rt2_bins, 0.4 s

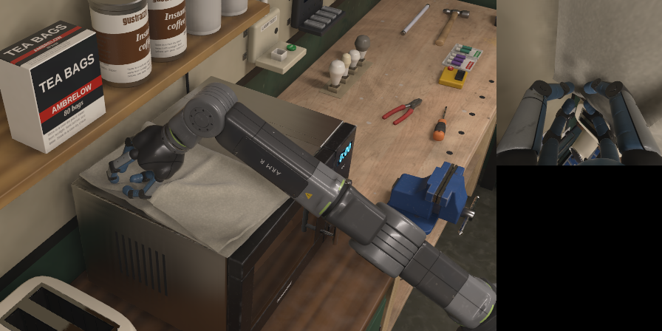R 669 -326 322, 58 -34 -74, -10 87 -47, 27, tips 0 -22 147, 21 0 146, 0 21 146, -21 0 146. Camera 702 626 1093, -21 -76 -62, -97 25 3

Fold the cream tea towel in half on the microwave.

0 123 135 145 126 125 133 184 128 123 128 133 128 128 128 133 128 123 128 128
